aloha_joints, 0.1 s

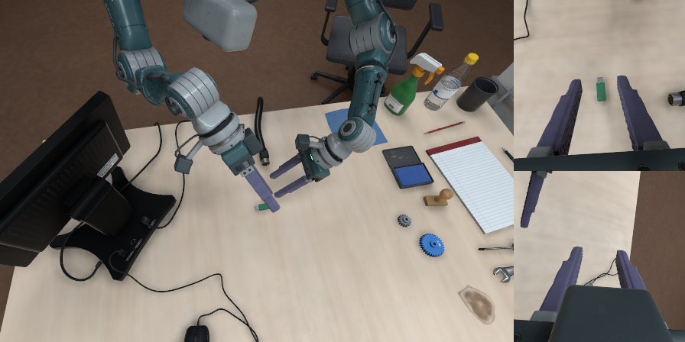R joints 28 1 -28 97 23 -81 -66, 437 12 286, 48 45 -76, 83 4 55, 40. L joints 33 28 -51 68 84 -61 103, 347 63 141, 0 -64 -77, -100 0 0, 42. Torso joints 695. Camera 625 -62 753, -46 12 -88, 19 98 3
[0.571, 0.485, -0.882, 1.186, 1.460, -1.069, 1.793, 0.52, 0.495, 0.025, -0.483, 1.696, 0.403, -1.411, -1.155, 0.50, 0.695]

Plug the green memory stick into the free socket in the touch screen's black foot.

[0.572, 0.492, -0.885, 1.199, 1.461, -1.070, 1.803, 0.52, 0.500, 0.025, -0.483, 1.701, 0.405, -1.419, -1.152, 0.50, 0.670]
